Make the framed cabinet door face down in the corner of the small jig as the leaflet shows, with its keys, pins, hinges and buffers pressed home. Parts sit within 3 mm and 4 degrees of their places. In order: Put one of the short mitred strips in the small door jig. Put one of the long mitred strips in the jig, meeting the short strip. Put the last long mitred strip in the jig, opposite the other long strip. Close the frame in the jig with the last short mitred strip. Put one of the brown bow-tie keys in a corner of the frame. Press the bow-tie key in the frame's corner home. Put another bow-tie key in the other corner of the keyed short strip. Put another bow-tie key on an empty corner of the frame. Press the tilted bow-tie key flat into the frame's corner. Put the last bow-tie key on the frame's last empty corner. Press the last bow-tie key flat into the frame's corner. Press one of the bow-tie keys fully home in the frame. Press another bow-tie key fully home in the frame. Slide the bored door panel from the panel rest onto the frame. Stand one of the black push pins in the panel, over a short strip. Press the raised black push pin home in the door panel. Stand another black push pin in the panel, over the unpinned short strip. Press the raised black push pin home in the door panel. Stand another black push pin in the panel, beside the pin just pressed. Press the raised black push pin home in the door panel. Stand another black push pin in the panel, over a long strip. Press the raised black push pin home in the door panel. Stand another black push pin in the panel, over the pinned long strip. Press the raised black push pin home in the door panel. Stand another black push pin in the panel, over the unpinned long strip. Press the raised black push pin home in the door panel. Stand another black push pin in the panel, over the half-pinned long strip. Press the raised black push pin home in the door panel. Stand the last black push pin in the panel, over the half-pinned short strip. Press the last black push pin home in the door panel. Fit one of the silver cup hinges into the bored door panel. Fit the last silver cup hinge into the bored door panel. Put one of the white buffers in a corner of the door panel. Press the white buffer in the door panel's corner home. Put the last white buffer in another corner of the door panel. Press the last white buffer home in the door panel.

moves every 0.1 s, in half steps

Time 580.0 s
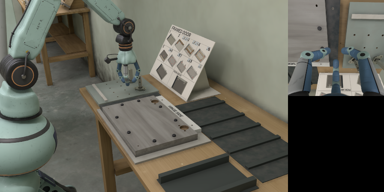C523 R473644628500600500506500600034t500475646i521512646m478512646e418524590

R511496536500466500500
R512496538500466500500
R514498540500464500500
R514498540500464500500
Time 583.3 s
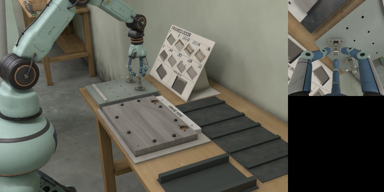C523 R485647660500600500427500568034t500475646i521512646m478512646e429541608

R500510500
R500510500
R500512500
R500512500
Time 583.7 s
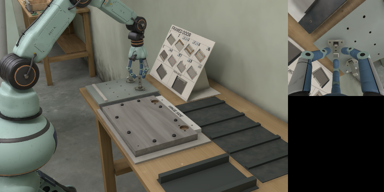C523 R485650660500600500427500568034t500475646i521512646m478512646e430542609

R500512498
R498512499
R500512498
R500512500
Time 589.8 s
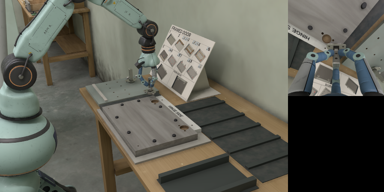C523 R498646621500600500454500589014t500486646i513507646m486508646e432535592

R521500443500516500500
R521500445500516500500
R521500445498516499500
R521502445498516499500
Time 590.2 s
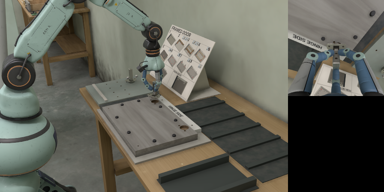C523 R503647609501600500465500594014t500486646i513507646m486508646e434534587

R523502445500514500500
R525502444500516500500
R523500445500516500500
R521498445500516500500
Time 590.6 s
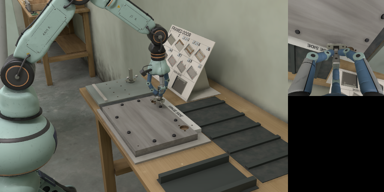C523 R508647597500600500477500597014t500486646i513507646m486508646e437535582

R523498445498516500500
R523498445498514499500
R523500445500512498500t500511495i485492492m516491491
R525500444500512500500
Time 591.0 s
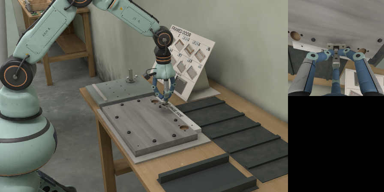C523 R513647585501600500487500599014t500486646i513507646m486508646e439537577

R525500444500512500500
R525500444500510500500
R523502445500510500500
R523504445498510500500
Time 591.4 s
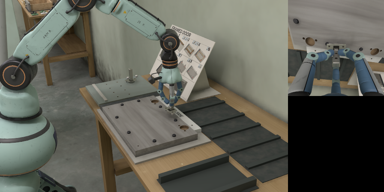C523 R518647572500600500495500600014t500486646i513507646m486508646e443540572

R526502446498510499500
R528504446500512498500
R528504446500512500500
R526504448500510500500
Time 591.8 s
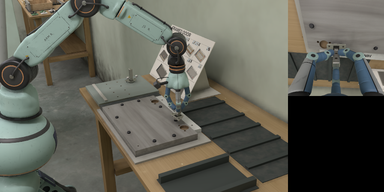C523 R524648560500600500504500600014t500486646i513507646m486508646e447544567

R524502455500508500500
R519502460500508500500
R516500467500506498500
R511500477500504498500
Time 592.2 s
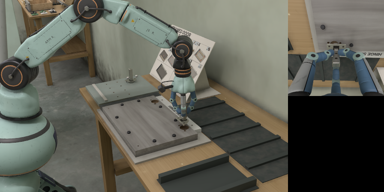C523 R529648552501600500509500600014t500486646i513507646m486508646e450548563

R508500490
hold
R500500500
hold
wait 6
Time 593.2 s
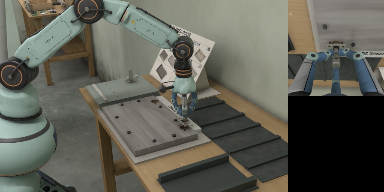C523 R529648552501600500509500600014t500486646i513507646m486508646e451548562

R500504500500500502500
R500508500
R500510498
R498508499
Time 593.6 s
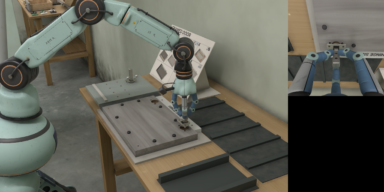C523 R529650551500600500509500600014t500486646i513507646m486508646e451549562

R498508500498500500500
R500508500
R500508500
R500504500
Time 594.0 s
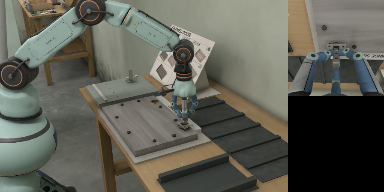C523 R529652551500600499509501600014t500486646i513507646m486508646e452550562

R500502500
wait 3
Ri485493492m516491490
hold
hold
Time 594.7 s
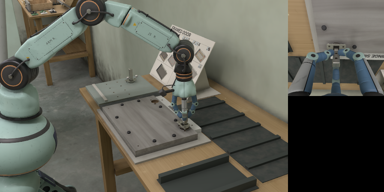C523 R529652551500600499509501600014t500486646i513507646m486508646e452550562

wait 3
R500502500
hold
R498504500
R498504500
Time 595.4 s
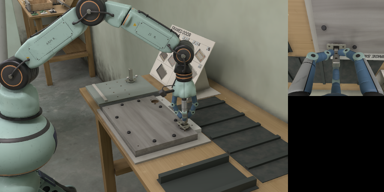C523 R529652551500600499509501600014t500486646i513507646m486508646e452550562

R500504500500502500500
hold
R502504500
R500504500
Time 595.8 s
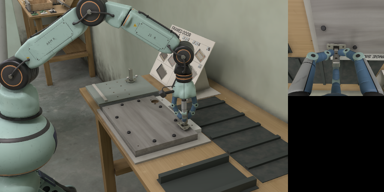C523 R529653551500600499510501599014t500486646i513507646m486508646e452551562

R500504500
R500504500
R500504500
R500504500
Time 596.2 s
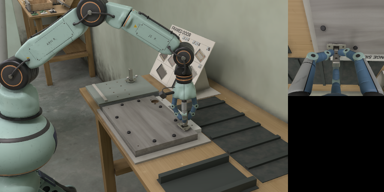C523 R529654551500600499510501599014t500486646i513507646m486508646e453551562

R500504500
R500504500
R500504500
hold
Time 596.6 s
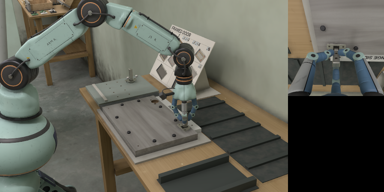C523 R529655551500600499510501599014t500486646i513507646m486508646e453551562

R498502500
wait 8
Rt499517491i478489486m523487484
Rt499520488i474487482m527484480
Rt499521488m528484479
R500500500t499520488
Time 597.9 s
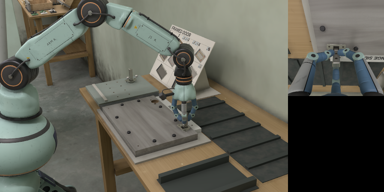C523 R529655551500600499510501599013t500487646i512506646m486508645e453551562

Rt499520488
hold
Rt499518489i478497487m527482479
Rt499517490i480500489m526480479
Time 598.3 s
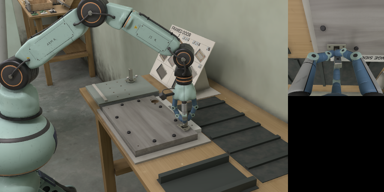C523 R529655551500600499510501599008t500489644i508499642m487510645e453551562

hold
Rt499517490i479502490m525479479
R499506502
R499512502
R499516502t499517490i479504490m525478478
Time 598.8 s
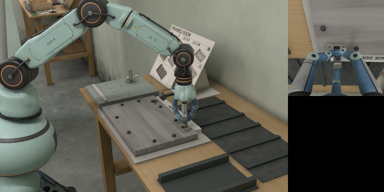C523 R529656551500600499510501599008t500489644i508499643m486510645e453552562

R499518502
R499518502t499517490i480506491m525477479
R499520504t500518489i479494485m526483482
hold
R499522504
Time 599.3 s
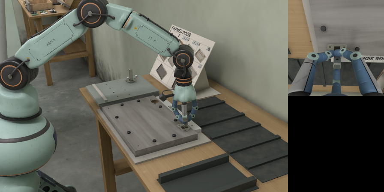C523 R529656551501600499510501599008t500489644i508497642m487510644e453552562

hold
hold
R497522505
hold
R497522505
hold
R497524505
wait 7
R499510502t500515492i484495490m520486488
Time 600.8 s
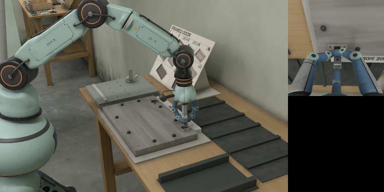C523 R529657551501600499510501599008t500489644i508496641m488510644e453552562

R497516505t500506497i493499496m508494496
R495518505t500499500i501500500m499500500
Rt500497500i502502500m498501500
R495508505t500496500i504503501m497503500
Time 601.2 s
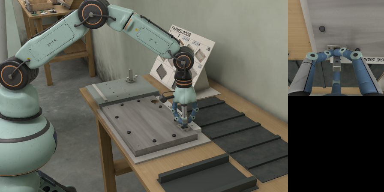C523 R529658551500600499510501599013t500486645i510496641m485511645e454553562

R499498502t500489501i512511503m492505501
R499496502t500488501i511513504m489505501
R500496500i509512504m492502502
R500498500t500497500i504507502m499499501
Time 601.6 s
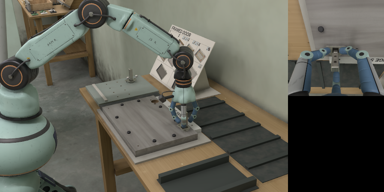C523 R528658552500600499510501599036t500474646i521509645m476515646e453552562

R500498500i502504502
Rt500501500
Rm501499500
Rt500500501i500501500
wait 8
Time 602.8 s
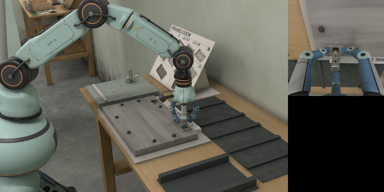C523 R528658552500600499510501599037t500473647i522513647m477513646e453552562

R500490500
R500478500
R500466500
R500458498
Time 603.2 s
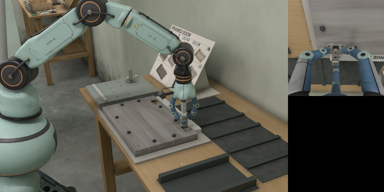C523 R528653552500600499510501599037t500473647i522513647m477513646e452550562

R500458498
R500460500
R500466506
R497470511
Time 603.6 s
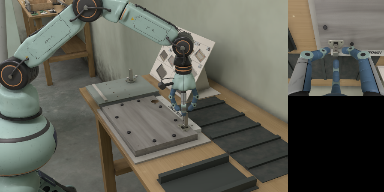C523 R528644552500600499510501599037t500473647i522513647m477513646e449547562

R495480514
R495486512
hold
hold
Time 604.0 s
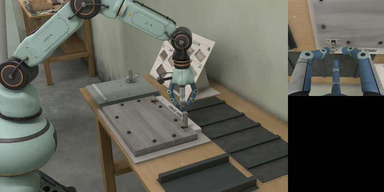C523 R528641554500600499510501599037t500473647i522513647m477513646e448544564

hold
hold
R493500512500504500500t500502500i499499500m501499500
R483500529500510500500
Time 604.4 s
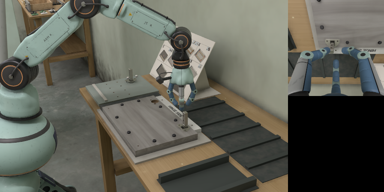C523 R526641556500600499512501599035t500474647i522513647m478513646e447544564

R472498546500518500500
R469498555500522500500
R466498560500524500500
R466498562500524500500
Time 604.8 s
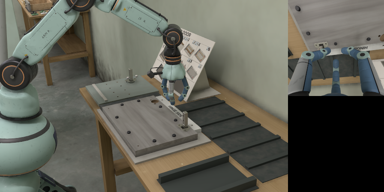C523 R519641568500600499529501596034t500475647i522512647m478512646e443539569

R468498562502524500500
R470500561502524500500
R469500564500524500500
R469500566500524500500
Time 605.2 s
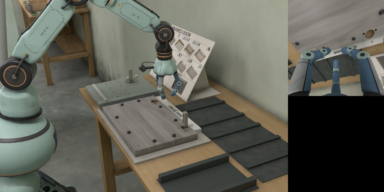C523 R512641582501600499546501589034t500475647i522512647m478512646e438535575

R471500563502524500500
R472500563502524501500
R473498565500524502500
R471500565500524500500
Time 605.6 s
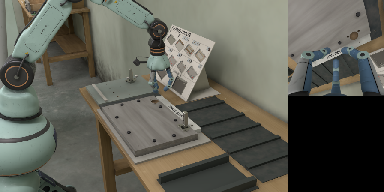C523 R506641596500600499561500579034t500475647i522512647m478512646e434532580

R473500565502524500500
R472500563502524500500
R474500562500524500500
R474500562500524502500
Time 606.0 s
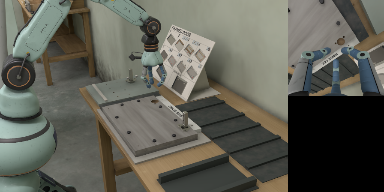C523 R501641608501600499573500568034t500475647i522512647m478512646e431531585

R473500565500524502500
R473500565500524500500
R473500565502524500500
R475500566502524500500
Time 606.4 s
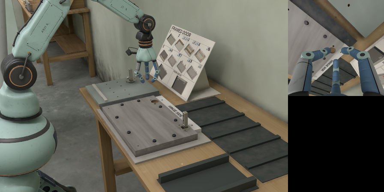C523 R494641624500600499586500551034t500475647i522512647m478512646e429531591

R475502564500524500500
R475502566500524500500
R475500566502524501500
R476502568502524501500
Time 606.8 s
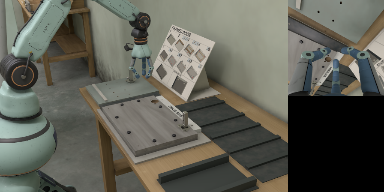C523 R489641639500600499594500534034t500475647i522512647m478512646e427533596

R473502567500524500500
R473502565500522500500
R473500565502522500500
R473502565502524500500
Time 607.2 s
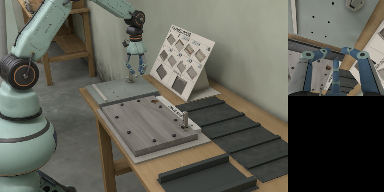C523 R483641653500600499599500517034t500475647i522512647m478512646e426535603

R477502564500522500500
R479502565500522500500
R479504565502522500500
R477504566502520500500
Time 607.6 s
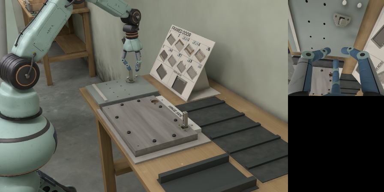C523 R478642667500600499600500500034t500475647i522512647m478512646e425539610

R477504566500520502500
R479504565500520502500
R482504560502518500500
R484504551502516500500
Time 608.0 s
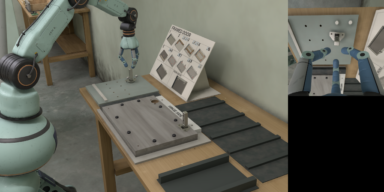C523 R474642681500600499599500486034t500475647i522512647m478512646e425544618

R487502538500512500500
R492502525500508500500
R497502513
hold
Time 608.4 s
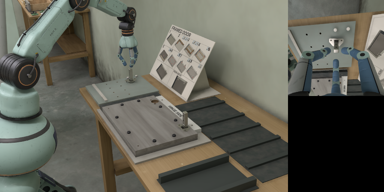C523 R472643686500600499598500481034t500475647i522512647m478512646e425547621

hold
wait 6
R500502500
R500506500500502500500
R500510500
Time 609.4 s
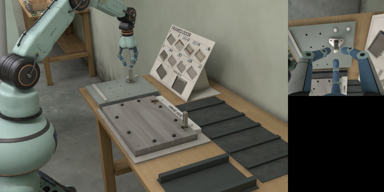C523 R472644686500600499598500480034t500475647i522512647m478512646e425547621

R502512501
R502512501
R500512500
R500512500500502500500
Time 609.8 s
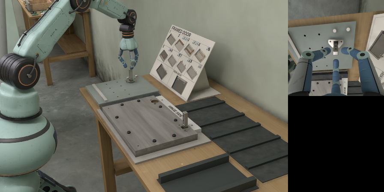C523 R472646686500600499598500480034t500475647i522512647m478512646e425549622

R500512500
R500510500
R498510500
R498512500
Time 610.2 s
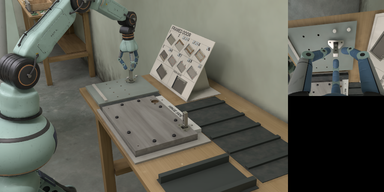C523 R472649686500600499598500479034t500475647i522512647m478512646e426550623

R500512500
R500512500
R500510500
R500510500
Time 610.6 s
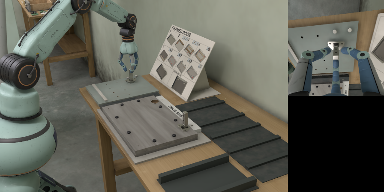C523 R472651686500600499598500479034t500475647i522512647m478512646e426551623

R500512500
R500512500
R500512500
R500512498
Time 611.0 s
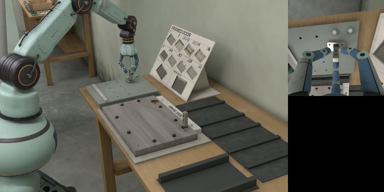C523 R472654686500600499598500479034t500475647i522512647m478512646e426552624

R500510498
R500510500
R500510502
R500508502
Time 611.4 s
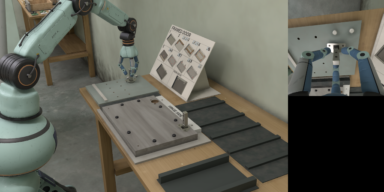C523 R472656686500600499598500479034t500475647i522512647m478512646e427553624

R500506500
hold
R500500500
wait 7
Rt500506500i495498500m504498500
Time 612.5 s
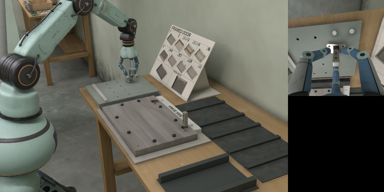C523 R472657686500600499598500479034t500475647i522512647m478512646e427553624

hold
Rt500506500i495497500m504498500
Rt500506500i495497500m504498500
Rt500506500i495497500m504498500
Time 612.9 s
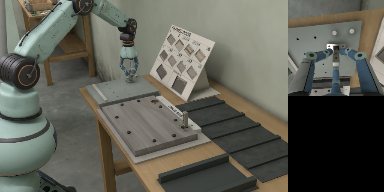C523 R472657686500600499598500479021t500483647i516509647m483510646e427553624

Rt500506500i495497500m504498500
Rt500501500i495497500m499500500
Rt500505497i495497497m505497497
Rt500509495i489494493m511493494
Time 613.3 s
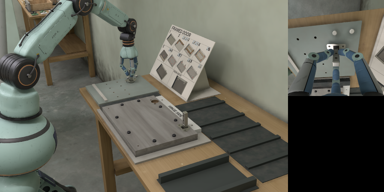C523 R472657686500600500598500479017t500485647i513508648m483510647e427553624

Rt500511495i489493493m513492494
Rt500509496i490494494m513492494
hold
hold
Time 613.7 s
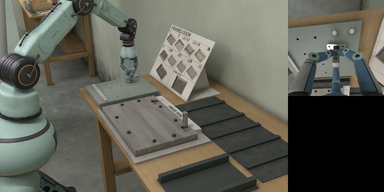C523 R472657686500600499598500479014t500487646i512506646m484509647e427553624

Ri490496495
Ri492500497m513491493
hold
Ri493503497m513490492
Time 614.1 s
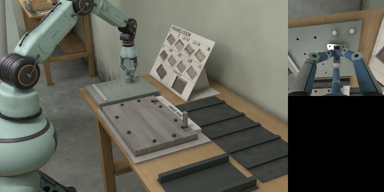C523 R472657686500600499598500479012t500488646i510503645m484510647e427553624

hold
hold
Ri492502498m514489492
hold
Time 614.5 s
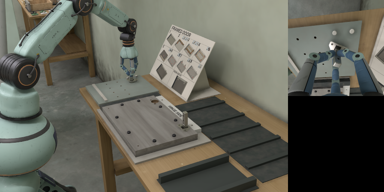C523 R472657686500600499598500479010t500490645i510507645m484506646e427553624

Ri491498496m514494493
Rt499504498i491497496
Rt499504498m514496494
Rt499504498
Rt499504498m515497493
